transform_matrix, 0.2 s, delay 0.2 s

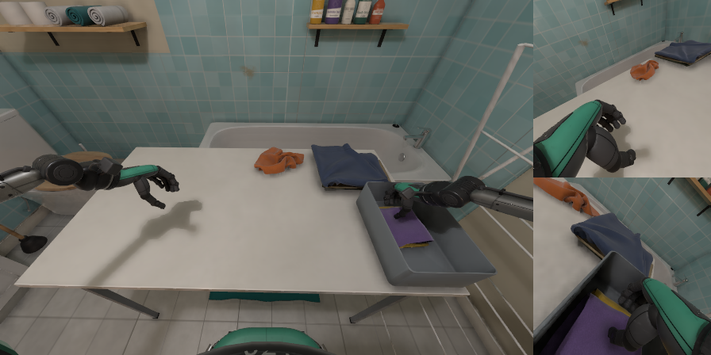R 485 -433 55, -3 0 -100, 100 0 -3, 44, tips 16 15 124, 21 74 125, 4 75 125, -12 74 121, -27 77 109. L 446 281 168, -8 -35 -94, -98 21 0, 47, tips 15 -16 124, 21 -78 125, 4 -78 125, -12 -78 122, -28 -80 109. Base. Head 0 41. Camera 109 0 574, 71 0 -70, 0 -100 0
right matrix: -0.004 1.000 -0.030 0.485 1.000 0.004 -0.003 -0.433 -0.003 -0.030 -1.000 0.055; gripper: 0.044; thumb: 0.016 0.015 0.124; index: 0.021 0.074 0.125; middle: 0.004 0.075 0.125; ring: -0.012 0.074 0.121; little: -0.027 0.077 0.109
left matrix: -0.198 -0.977 -0.079 0.446 -0.914 0.213 -0.345 0.281 0.354 0.004 -0.935 0.168; gripper: 0.047; thumb: 0.015 -0.016 0.124; index: 0.021 -0.078 0.125; middle: 0.004 -0.078 0.125; ring: -0.012 -0.078 0.122; little: -0.028 -0.080 0.109
base: 0.000 0.000 0.000
head: -0.001 0.721

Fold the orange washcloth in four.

right matrix: -0.003 1.000 0.002 0.490 1.000 0.003 -0.003 -0.434 -0.003 0.002 -1.000 0.081; gripper: 0.040; thumb: 0.015 0.019 0.125; middle: 0.004 0.074 0.125; little: -0.027 0.076 0.109
left thumb: 0.015 -0.015 0.124; middle: 0.004 -0.078 0.126; ring: -0.013 -0.078 0.122; little: -0.028 -0.081 0.109
